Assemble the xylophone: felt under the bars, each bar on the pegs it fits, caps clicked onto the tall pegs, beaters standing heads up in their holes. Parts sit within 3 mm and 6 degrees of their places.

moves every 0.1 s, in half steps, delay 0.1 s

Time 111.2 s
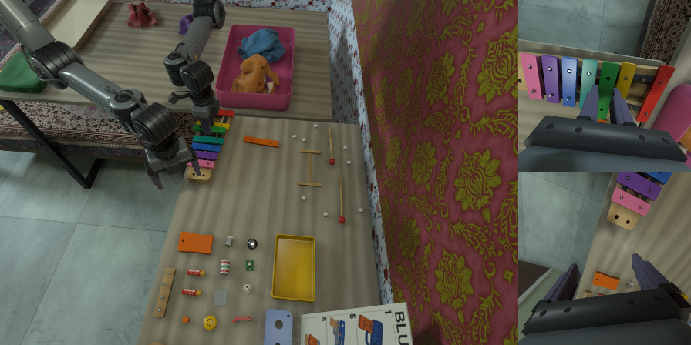C556 R445670360500600500592500540094e373619415 L458689423500600500515500599024e459634504

L504504499
L502508499
L500510500
L500500500
hold
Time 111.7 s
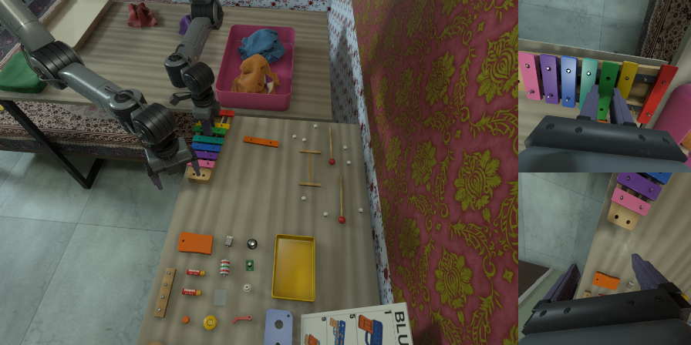C556 R445670360500600500592500540094e373619415 L458691423500600500515500599024e457635504

L502496499
hold
hold
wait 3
L501500502499502498500
hold
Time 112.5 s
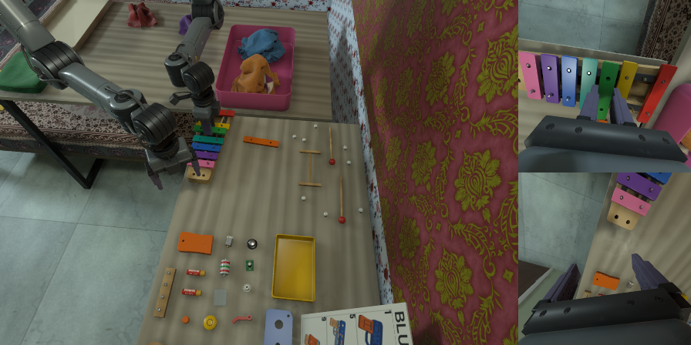C556 R445670360500600500592500540094e373619415 L458690422500600500515500599024e458634504

L500502500
L500504500
L500504500
L500506500
L500506500
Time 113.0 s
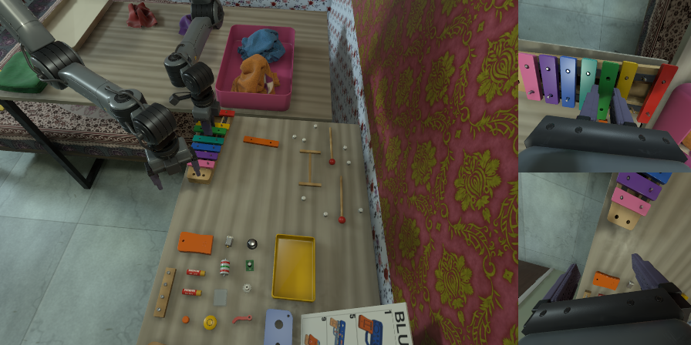C556 R445670360500600500592500540094e373619415 L458691423501600500516500599024e457635504

L500506500
L500506500
L500504500
hold
hold
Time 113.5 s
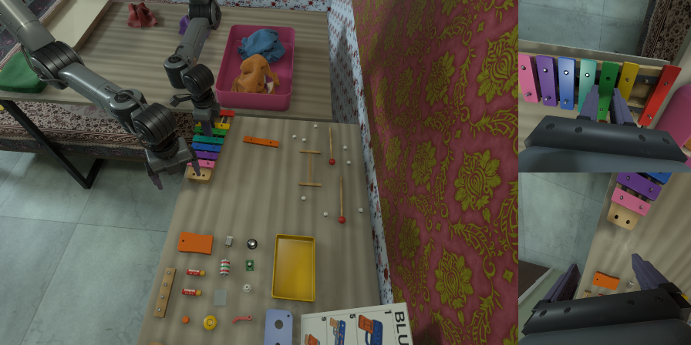C556 R445670360500600500592500540094e373619415 L458692423501600500516500599024e455635504

L500500500500500500514
L500500500500500500507
hold
hold
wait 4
L500486500
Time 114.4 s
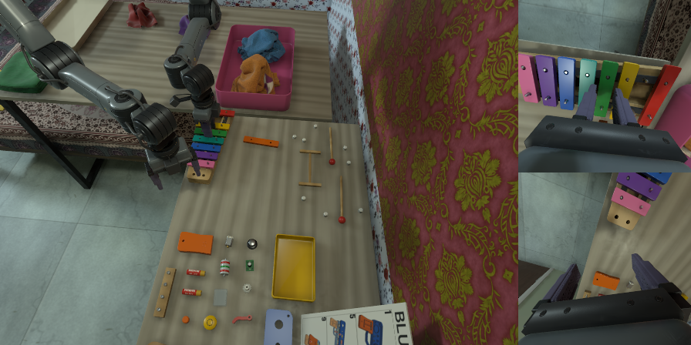C556 R445670360500600500592500540094e373619415 L458692423501600500516500599031e455635504

L502474499
L518470497
L534472497
L559484494500502500500
L577500493500504500500
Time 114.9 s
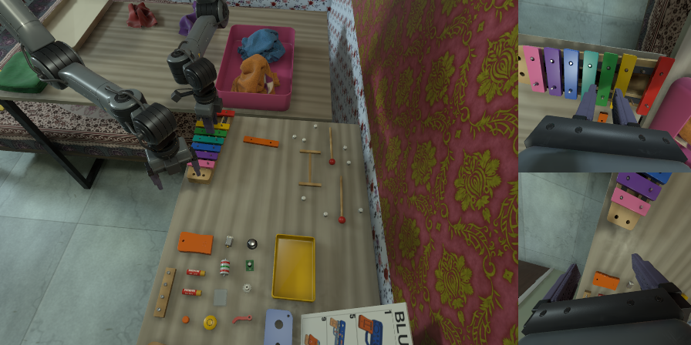C556 R445670360500600500592500540094e373619415 L464685422501600499516500599031e462634504

L581508494502504501500
L583508493502504499500
L585506491499504498500
L583506492500504500500
L579516493500504500500
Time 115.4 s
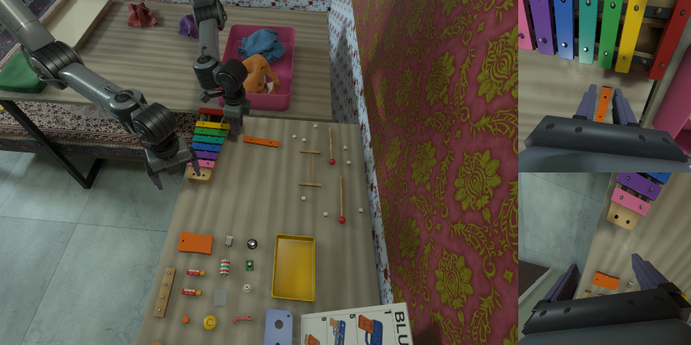C556 R445670360500600500592500540094e373619415 L487687420500600500520500598031e458635497

L571528493
L551540496
L535546499
L516540500
L506528498
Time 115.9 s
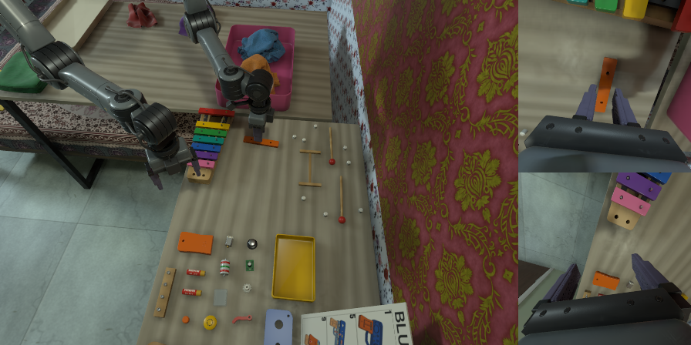C556 R445670360500600500592500540094e373619415 L502697419500600500522500598031e451635485

L502514499
hold
hold
L501502502
L498504501
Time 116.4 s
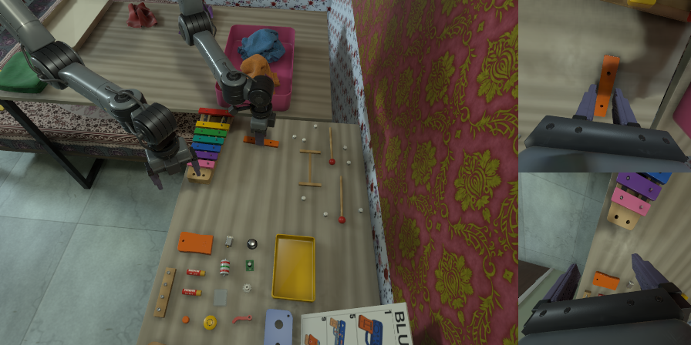C556 R445670360500600500592500540094e373619415 L502699419500600500522500598031e449635484

L498506501
L500508500
L500510500
L500512500
L500510500
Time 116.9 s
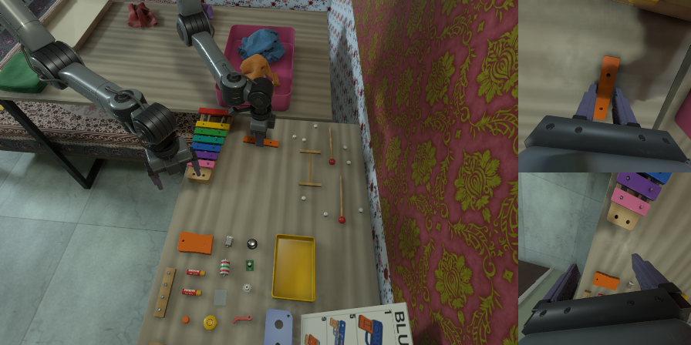C556 R445670360500600500592500540094e373619415 L502702419500600500522500598031e447635483

hold
L500502500
hold
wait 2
L500500500498500501469
hold
